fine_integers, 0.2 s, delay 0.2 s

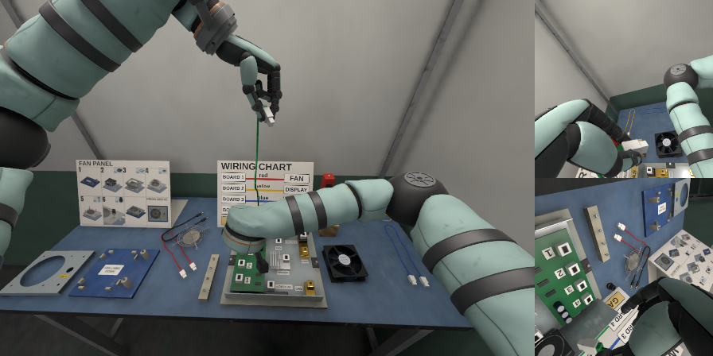R 455 65 227, 63 -40 -67, 18 91 -37, 34, tips 12 7 104, 13 71 105, 5 37 62. L 431 16 564, -24 -15 -96, -54 84 0, 0, tips 13 -31 104, 13 -49 105, 5 -37 53. Base. Camera 123 4 644, 82 3 -57, 3 -100 0
45455,6533,22693,455,23659,-5484,3403,1242,727,10437,1283,7124,10523,546,3657,6191,43109,1553,56356,8091,-27462,1181,0,1276,-3070,10445,1325,-4878,10531,546,-3747,5274,0,0,0

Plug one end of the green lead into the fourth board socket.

45455,6494,22689,456,23663,-5478,3424,1249,640,10469,1285,7126,10521,547,3659,6202,43110,1543,56365,8094,-27467,1177,0,1722,-5775,9140,1885,-2246,9155,537,-3744,5343,17,4,5
